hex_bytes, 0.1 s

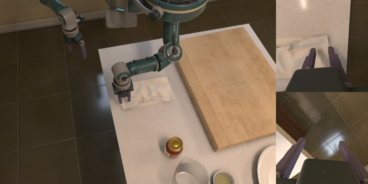R -276 947 792, 0 100 0, -85 0 52, 77. L -36 981 546, 5 100 2, -97 5 -25, 28. Camera 1029, 2 86 52, 100 -2 0

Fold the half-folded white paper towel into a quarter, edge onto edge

80080080080080080008D800800800800800800A7E
